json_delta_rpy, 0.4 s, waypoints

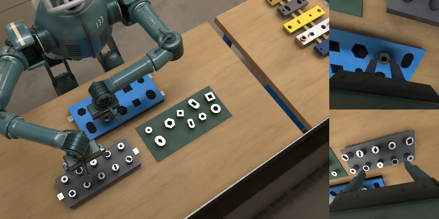R 534 -220 141, 0 0 -100, 1 -100 0, 110. L 375 -73 53, 0 0 -100, 1 -100 0, 34. Base. Camera 882 -210 1253, -31 27 -91, 53 84 6

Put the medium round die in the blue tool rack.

{"right": {"position": {"x": -0.1, "y": 0.1, "z": 0.1}}, "left": {"position": {"x": -0.1, "y": 1.1, "z": -2.1}, "rotation": {"roll": -0.2, "pitch": 0.0, "yaw": -0.1}, "grip": 0.45}, "base": {"forward": -0.2, "left": 0.1, "turn_left": 0.0}}
